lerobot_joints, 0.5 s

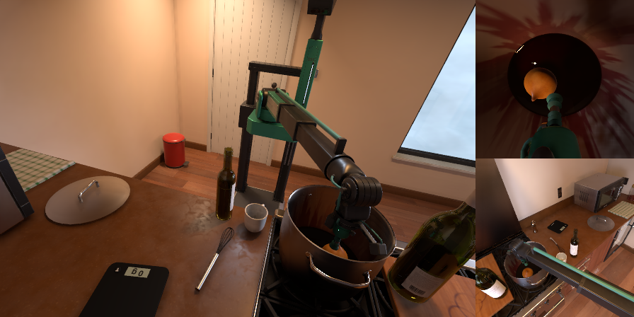R joints -20 93 216 253 0 -93 -30, 941 321 114, 0 0 -100, 76 -65 0, 40. Torso joints 670. Camera 1401 136 599, -84 -20 -51, -28 96 9
{"j1.pos": -19.8, "j2.pos": 93.2, "j3.pos": 216.0, "j4.pos": 253.0, "j5.pos": 0.0, "j6.pos": -93.3, "j7.pos": -30.0, "grip.pos": 100, "t1.pos": 670.0}

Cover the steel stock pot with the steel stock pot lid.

{"j1.pos": -17.0, "j2.pos": 99.3, "j3.pos": 213.7, "j4.pos": 249.6, "j5.pos": 0.0, "j6.pos": -99.4, "j7.pos": -32.8, "grip.pos": 100, "t1.pos": 670.0}
